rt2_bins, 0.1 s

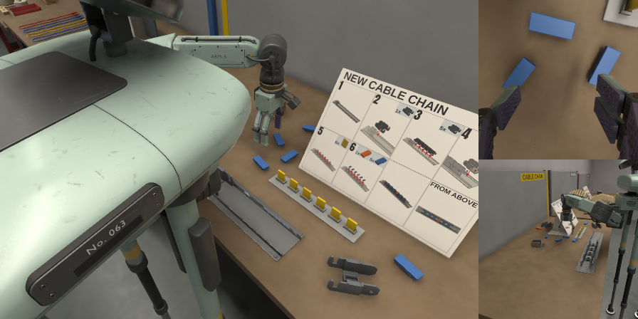R 569 10 82, 0 0 -100, -100 1 0, 80. Base. Camera -62 -371 643, 58 46 -67, 60 -80 -4

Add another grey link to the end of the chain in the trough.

0 144 128 128 128 128 124 84 128 128 128
